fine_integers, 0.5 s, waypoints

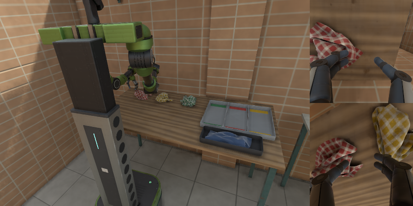R 679 1 92, 0 -1 -100, -39 -92 1, 59, tips 0 -39 145, 12 38 147, -12 37 146. L 686 213 81, 0 0 -100, 19 98 0, 60, tips 0 39 145, 12 -38 146, -12 -38 146. Base. Camera -775 -643 771, 81 35 -47, 35 -93 -8
67863,117,9150,30729,-6256,-22,5905,0,-3862,14548,1152,3771,14671,-1151,3734,14647,68648,21300,8121,-2940,-31236,35,6018,0,3907,14515,1152,-3811,14640,-1152,-3831,14645,0,0,0

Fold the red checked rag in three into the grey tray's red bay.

66431,1437,8186,31213,-3328,25,5254,0,-3457,14548,1152,3472,14671,-1152,3434,14647,68581,21242,8121,-2942,-31234,35,6010,0,3965,14513,1152,-3823,14635,-1152,-3803,14640,-9,11,4
